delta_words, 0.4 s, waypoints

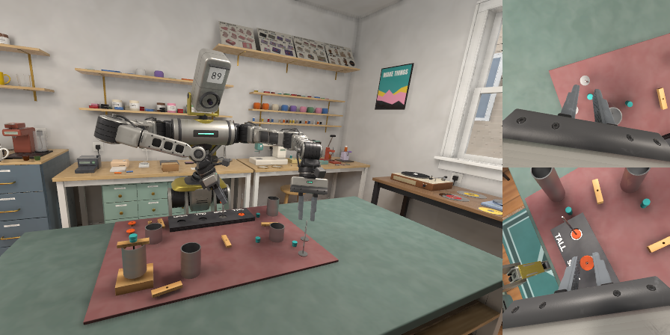R -91 331 865, 49 87 7, 13 0 -99, 24. L 192 300 675, -4 94 -34, -99 0 13, 26. Base. Camera 1269, 1 22 98, 100 -6 0

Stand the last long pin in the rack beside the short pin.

R left 1 down 45 close 4 L left 2 down 30 near 16 tipaway 0
